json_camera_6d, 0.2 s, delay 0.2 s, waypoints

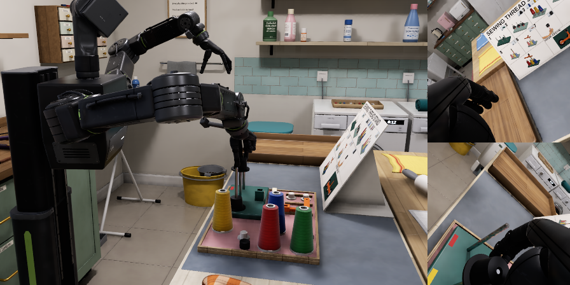R 77 54 1233, 7 97 22, 37 -23 90, 27, tips 13 20 104, 20 60 105, 5 60 105, -8 35 47, -18 36 42. L 6 -263 1567, 0 97 25, -100 -1 3, 81, tips 13 10 103, 18 -89 104, 3 -90 105, -11 -90 102, -24 -88 86. Base. Camera 500, 0 -97 -25
{"right": {"position": [0.077, 0.054, 1.233], "rotation": [-0.926, -0.022, 0.377, 0.371, -0.229, 0.900], "gripper": 0.027, "thumb": [0.013, 0.020, 0.104], "index": [0.020, 0.060, 0.105], "middle": [0.005, 0.060, 0.105], "ring": [-0.008, 0.035, 0.047], "little": [-0.018, 0.036, 0.042]}, "left": {"position": [0.006, -0.263, 1.567], "rotation": [-0.030, 0.246, -0.969, -1.000, -0.009, 0.028], "gripper": 0.081, "thumb": [0.013, 0.010, 0.103], "index": [0.018, -0.089, 0.104], "middle": [0.003, -0.090, 0.105], "ring": [-0.011, -0.090, 0.102], "little": [-0.024, -0.088, 0.086]}, "base": [0.000, 0.000, 0.000]}

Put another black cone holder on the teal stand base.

{"right": {"position": [0.077, 0.083, 1.240], "rotation": [-0.900, -0.327, 0.287, 0.372, -0.233, 0.899], "gripper": 0.013, "thumb": [0.015, 0.044, 0.096], "index": [0.018, 0.047, 0.102], "middle": [0.005, 0.048, 0.101], "ring": [-0.008, 0.034, 0.047], "little": [-0.018, 0.035, 0.043]}, "left": {"position": [0.006, -0.262, 1.566], "rotation": [-0.030, 0.247, -0.969, -1.000, -0.008, 0.029], "gripper": 0.081, "thumb": [0.013, 0.010, 0.103], "index": [0.018, -0.089, 0.104], "middle": [0.003, -0.090, 0.105], "ring": [-0.011, -0.090, 0.102], "little": [-0.024, -0.088, 0.086]}, "base": [0.000, 0.001, 0.001]}
